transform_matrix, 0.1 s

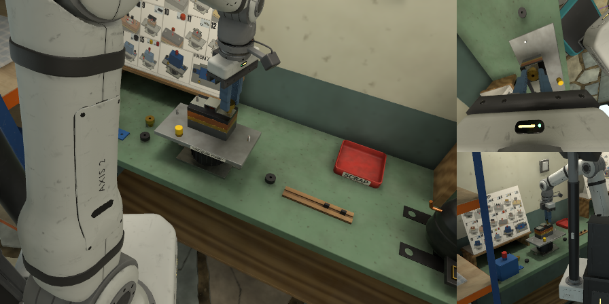R 288 391 194, 0 0 -100, -69 -72 0, 23. Base. Camera 206 -188 648, 11 68 -72, 99 -8 8
matrix: 0.723 -0.690 -0.001 0.288 -0.690 -0.723 0.002 0.391 -0.002 -0.001 -1.000 0.194; gripper: 0.023
base: 0.000 0.000 0.000

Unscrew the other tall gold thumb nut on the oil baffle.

matrix: 0.965 -0.262 -0.002 0.287 -0.262 -0.965 0.001 0.391 -0.003 -0.001 -1.000 0.194; gripper: 0.018
